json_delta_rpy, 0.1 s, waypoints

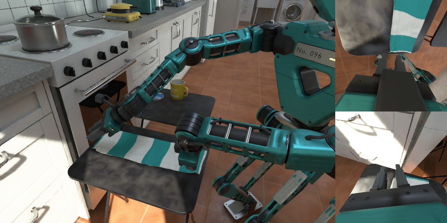R 736 -308 676, 71 -35 -61, -34 -93 13, 26. L 476 -38 674, -28 -30 -91, -64 -65 41, 26. Camera 756 357 1160, -37 -76 -53, -90 43 1

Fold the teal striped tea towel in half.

{"right": {"position": {"x": -0.4, "y": -2.6, "z": -8.4}}, "left": {"position": {"x": -0.1, "y": 0.0, "z": -0.8}}}
